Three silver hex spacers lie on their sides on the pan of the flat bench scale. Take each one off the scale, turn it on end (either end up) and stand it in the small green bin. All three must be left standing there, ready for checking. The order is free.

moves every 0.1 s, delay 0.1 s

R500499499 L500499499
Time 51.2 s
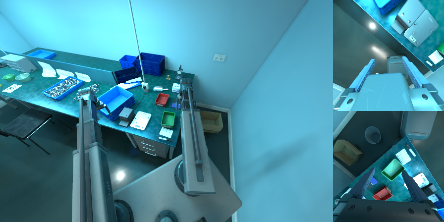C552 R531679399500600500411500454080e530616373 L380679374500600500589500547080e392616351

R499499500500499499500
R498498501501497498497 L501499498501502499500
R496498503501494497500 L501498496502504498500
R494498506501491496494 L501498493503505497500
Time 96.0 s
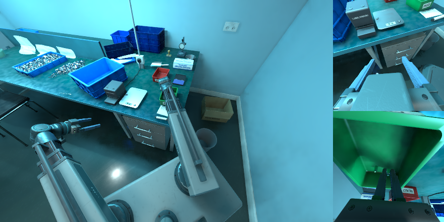C552 R501669432508585552401500516011e502616375 L383656348539565565586500448080e377616291

R501500499
hold
hold
hold
R500499499500500500503
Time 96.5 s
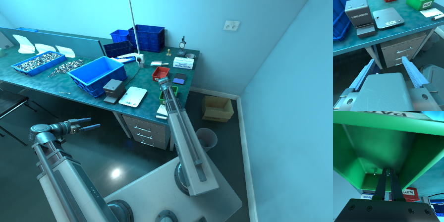C552 R502669432509585553401500516011e502616375 L383656348540564565586500448080e377616291

hold
R500498499500500500506
hold
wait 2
R501498500500500501503
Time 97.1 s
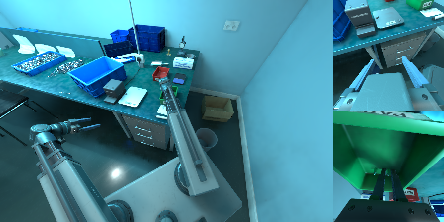C552 R502669432509585553401500516017e502616375 L383656348540564565586500448080e377616291

hold
R501498499500500500500
hold
hold
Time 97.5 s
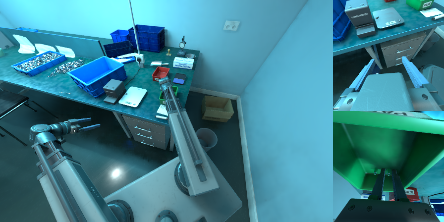C552 R502669432508585553401500516020e502616375 L383656348540564565586500448080e377616291

hold
R500497499 L500496499
R500491499e499493500 L500491499e500493500
R500483500e500485500 L501483499e500485500
R500476500e500480498 L501476499e500480500
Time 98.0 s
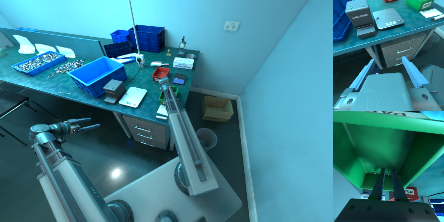C552 R502669432508585553401500516020e502615375 L383656348540564565586500448080e377615291

R501471499e500478496 L500471500e499478498
R501470499e500478495 L500471500e499478498
R500471499e500479497 L501472499e499479499
R500473499e500478499 L501474499e500478499
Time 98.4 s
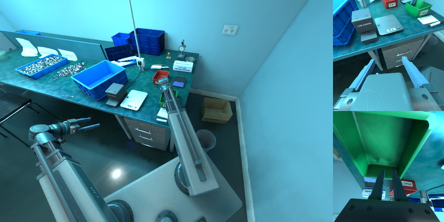C552 R502668432509584554401500516020e502615374 L383655348540563566586500448080e377615291

R500473499e500479499 L500474499e500479500
R501474500e500479500 L500475500e500479500
R501477500e500478502 L501478499e501478501
R501485499e500484503 L501486499e501484502
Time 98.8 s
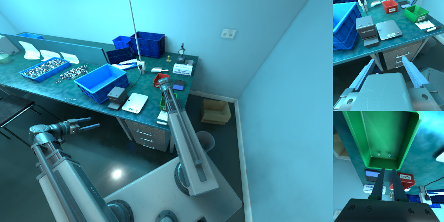C552 R502669432508584554401500516020e502615375 L383656348540563566586500448080e377615291

R500494499
hold
hold
hold
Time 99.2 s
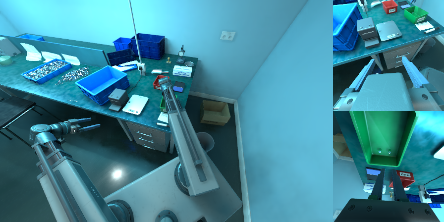C552 R502669432508585553401500516020e502616375 L383656348540564565586500448080e377616291

R498499499500501502500
R493501499499502504500
R487503500497504507500
R482504501495506510500
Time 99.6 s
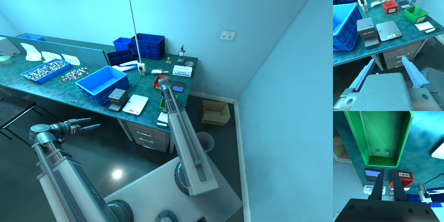C552 R498670432505586550402494519020e501616377 L383656348540564565586500448080e377616291

R477505501494508513500
R473505499493508515500
R470505498492508515500
R470503498491509515500
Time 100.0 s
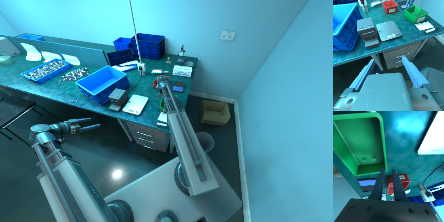C552 R487673433492591541408477532020e498616382 L383656348540564565586500448080e377616291

R469502498491509515500
R468501498491508515500
R467499499490508514500
R467498499489508514500
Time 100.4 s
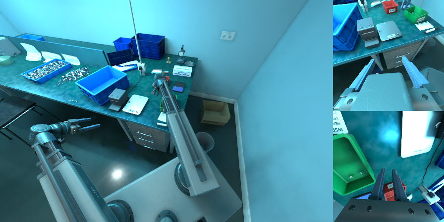C552 R472674432477592530420464548020e494616389 L383656348540564565586500448080e377616291

R467497498489508514500
R468495497489508514500
R468493496488507513500
R468492497488507513500
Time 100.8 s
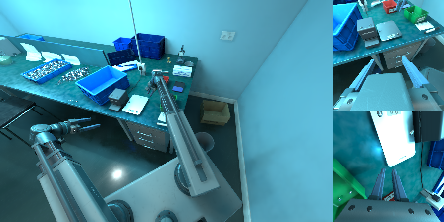C552 R458673431461590518435459564020e489616396 L383656348540564565586500448080e377616291

R467490497487507513500
R467488496487506513500
R467487495486506512500
R468486494485506512500
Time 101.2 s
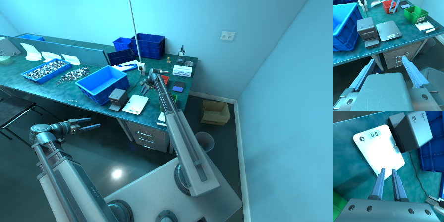C552 R443669430446584505450463578020e485616403 L383656348540564565586500448080e377616291

R468484495485505512500
R468482495485504511500
R469481495485504511500
R470479496484504511500
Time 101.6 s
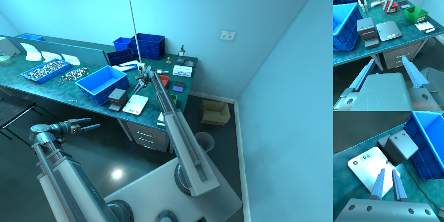C552 R429662428432573491461475589020e479616410 L383656348540564565586500448080e378616291

R472478496484503510500
R473477496484502509500
R477479495486502508500
R482481495488501507500
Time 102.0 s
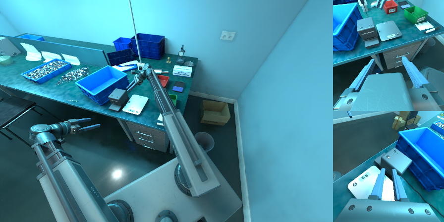C552 R417653426423560478467493594020e474616416 L383656348540564565586500448080e378616291

R488485496491501505500
R492489498494500503500
R496493499498500502500
hold
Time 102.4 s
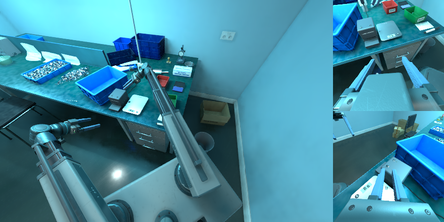C552 R413649425420553473468500595020e472616419 L383656348540564565586500448080e378616291

R501498499
R501498499500500500500
R501499499
R501502499e500503500 L501502499e500503500
R501507499e500509500 L501508499e500509500
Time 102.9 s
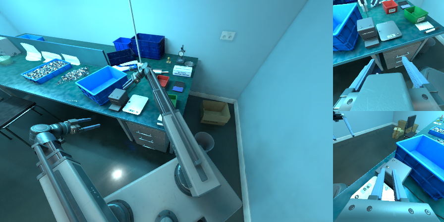C552 R413649425420553473468500595020e472616419 L383656348540564565586500448080e378616291

R500514500e500516501 L500514500e499516501
R500520500e499520501 L500520500e500520501
R500525499e498522500 L500525499e501522502
R501527499e498522499 L501527499e501522502
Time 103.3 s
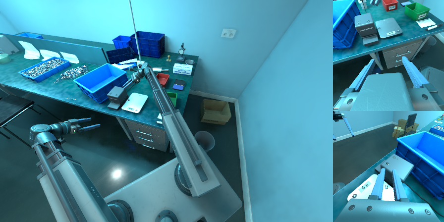C552 R413650425420554473468500595020e472616419 L383657348539565565586500448080e378616291

R501524499e499522500 L501525499e501522502
R501523499e499522500 L501524499e500522501
R500523499e499522500 L500523499e500522501
R500523500e499521501 L500523500e500521501
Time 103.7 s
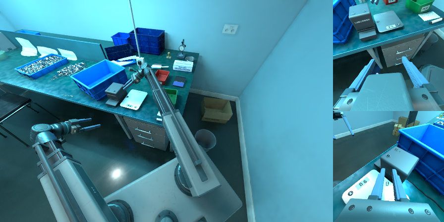C552 R413650425420554473468500595020e471616419 L383657348539566564586500448080e378616291

R501523500e499521501 L500523500e500521501
R501523499e500522500 L501523499e500522501
R501523499e499521500 L501523499e500521500
R500523499e499521500 L500523499e500521501
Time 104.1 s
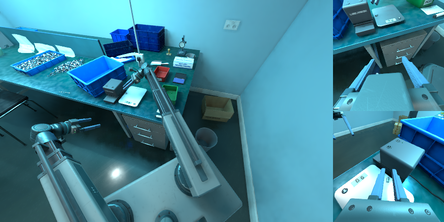C552 R413650425421555473468500595020e471616419 L383657348539566565586500448080e378616292

R500522500e499522501 L500523500e500522501
R500518500e501522501 L501519499e499522499
R501513499e502518501 L501513499e499518498
R501505499 L500505499
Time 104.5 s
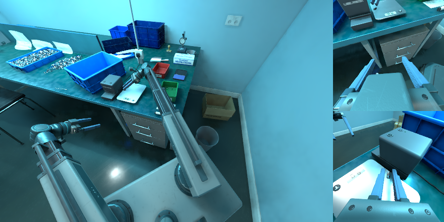C552 R413649425420553473468500595020e472616419 L383656348540564566586500448080e378616291

hold
hold
hold
hold
R500501499e500503500 L501502500e500503500
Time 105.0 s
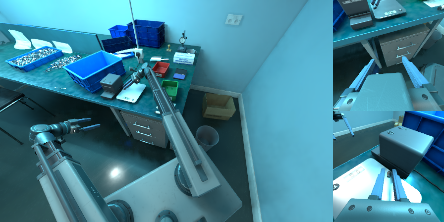C552 R413649425420553473468500595020e472616419 L383656348540564565586500448080e377616291

R500506499e500508500 L501506500e500508500
R500508499e500510500 L500508499e500510500
R501504500e500506501 L500504499e500506500
hold
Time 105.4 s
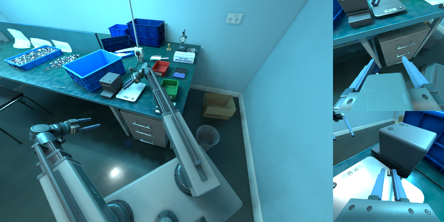C552 R413649425420553473468500595020e472616419 L383656348540564566586500448080e377616291

hold
R500498499
hold
R500499499500500500497
R500499500
hold
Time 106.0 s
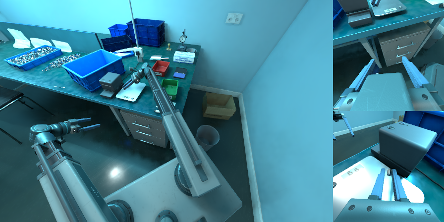C552 R413649425420553473468500595020e472616419 L383656348540564566586500448080e377616291

R500498501
R500498501500500500496
hold
R500499500500500500496
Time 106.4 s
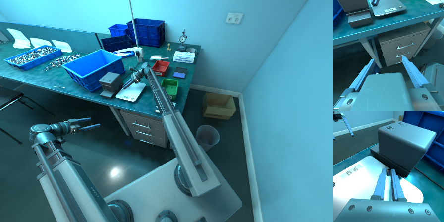C552 R413649426420553473468500595014e472616419 L383656348540564566586500448080e377616291

hold
R500498499500500500497
hold
hold
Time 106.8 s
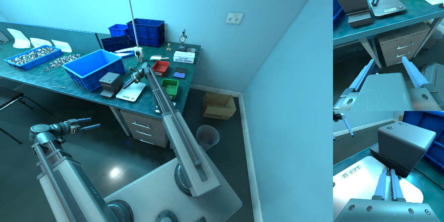C552 R412649426420553473468500595011e471616420 L383656348540564566586500448080e377616291

hold
R501498500
R501494500e500496501 L500494499e500496500
R501487499e500489500 L500488499e500489500
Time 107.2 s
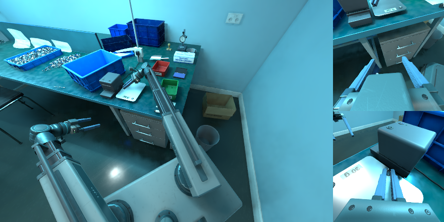C552 R413649426420553473468500595011e472616420 L383656348540564566586500448080e377616291

R501481499e500483500 L501481499e500483500
R500476499e500480501 L501476500e500480500
R500471500e501478501 L501471500e499478499
R500470500e502478501 L500471499e498478498
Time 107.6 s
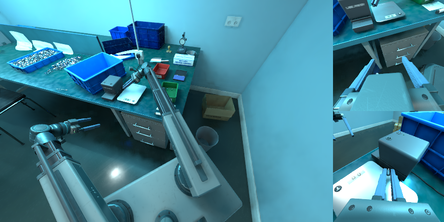C552 R412649426419552473468500595011e472616420 L383656348540564566586500448080e377616291

R501471499e501478501 L500472499e499478499
R501474499e500478500 L501474500e500478500
R501474499e500479501 L501473500e500479500
R500474499e500478501 L500474499e499478500
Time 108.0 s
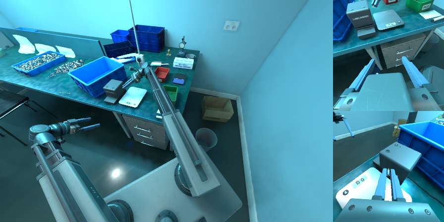C552 R413649426419552473468500595011e472616420 L383655348540563567586500448080e377616291

R500473499e500479501 L500474499e499479500
R500473500e500478501 L501473500e500478500
R501473500e500478501 L501473500e500478500
R501474499e500479500 L501474499e500479500
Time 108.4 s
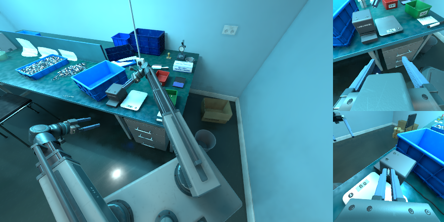C552 R413648426419552472468500595011e472616420 L383655348540563567586500448080e377616291

R500474499e500478500 L500474499e500478500
R500475499e500479500 L500475499e499479500
R500478499e499478500 L500478499e500478501
R501484499e498483500 L501484499e501483502
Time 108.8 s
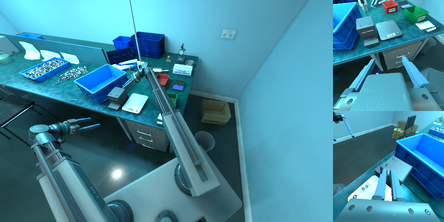C552 R413649426419552473468500595011e472616420 L383656348540564566586500448080e377616291

R501491499e499491500 L501491500e501491501
hold
hold
hold
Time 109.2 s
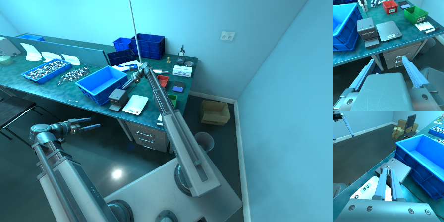C552 R413649426420553473468500595011e472616419 L383656348540564565586500448080e378616291

hold
R504501500502500499500
R508504500505500498500
R514508499508499497500
R519513499511499495500
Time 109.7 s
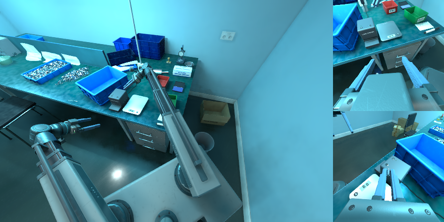C552 R416652426422557476467494594011e474616417 L383656348540564565586500448080e378616291

R526516500514499493500
R531518501516498492500
R533519501517497490500
R532518500517497490500
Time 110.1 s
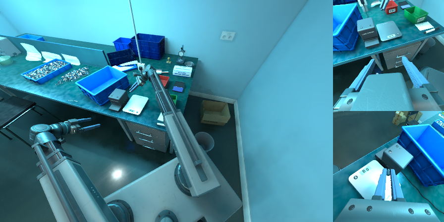C552 R428660427430570489463477590011e480616410 L383656348540564565586500448080e377616291

R533517499516496489500
R535515500516496489500
R536513501515495489500
R536512500514494489500
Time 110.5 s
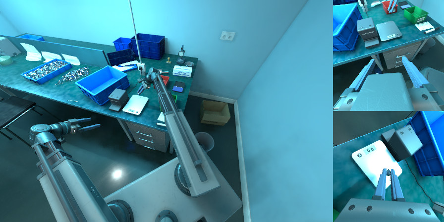C552 R443667427442582503452463580011e487616401 L383656348540564565586500448080e377616291

R536510500514494488500
R536509499514494488500
R536507499514494488500
R536506500513494487500
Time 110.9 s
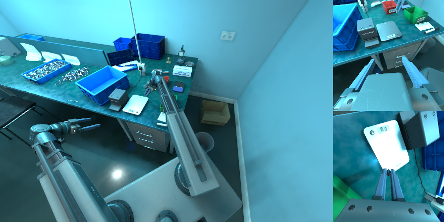C552 R459672427456588516438457566011e493616393 L383656348540564565586500448080e377616291

R537505499512493486500
R536503499512492486500
R535501498512492486500
R535500497511492486500
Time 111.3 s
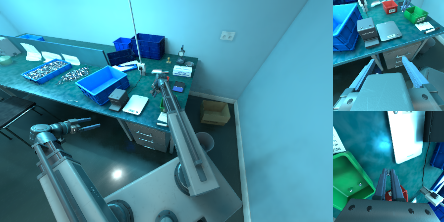C552 R475674427473592529423461550011e498616385 L383656348540564565586500448080e377616291

R536499497510492486500
R537498496509492486500
R537496494509492485500
R535495493509492485500
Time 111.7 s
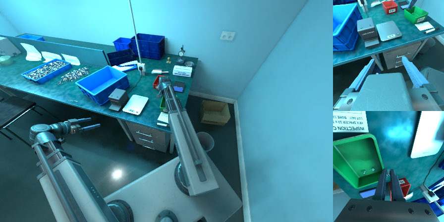C552 R491673425488591540410473535011e503616376 L383656348540564565586500448080e377616291

R533494494508491484500
R530493495508492484500
R526492495507493486500
R522493495505494489500
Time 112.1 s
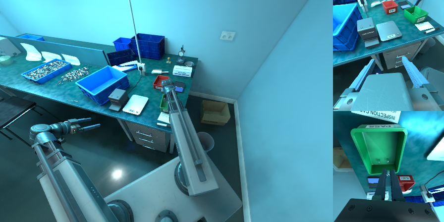C552 R504671423503587549403491521011e507616368 L383656348540564565586500448080e377616291

R517495496503496492500
R511496497502497494500
R505497498
hold
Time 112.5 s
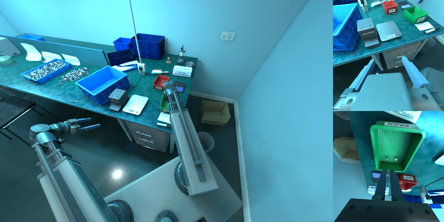C552 R509669422508585552401500516011e509616365 L383656348540564565586500448080e377616291

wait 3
R500499499 L500499499
R500503499e500505499 L500503499e500505500
R500510499e500512499 L501510499e500512500
R501518499e501518500 L501518499e501518500
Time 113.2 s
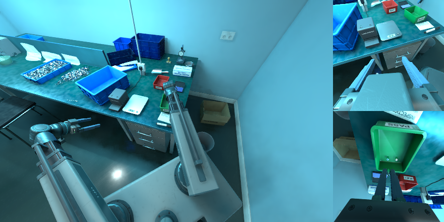C552 R509669422508585552401500516011e508616365 L383656348540564565586500448080e377616291

R501524499e501522502 L500524499e501522501
R500527499e501522503 L500527499e501522502
R500526499e500521503 L500526500e501521502
R501524499e500522501 L501524500e500522501
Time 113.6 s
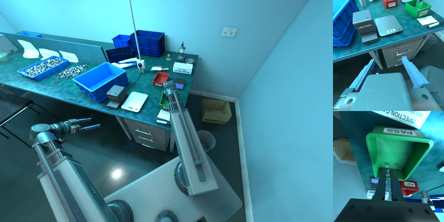C552 R509670422508586551401500516011e509616366 L383657348539566564586500448080e378616292

R501525500e501522501 L501524499e500522500
R500524500e500522500 L501523499e500522500
R500521499e500521498 L500520499e499521499
R500514499e500518495 L500514499e498518498
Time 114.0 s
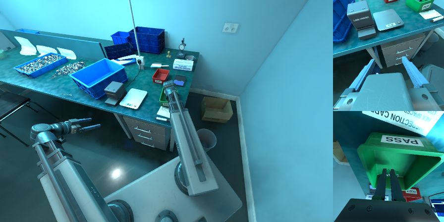C552 R509670422508586551401500516011e509616365 L383657348539565565586500448080e378616292

R500506499e500509497 Le499509499
hold
hold
hold
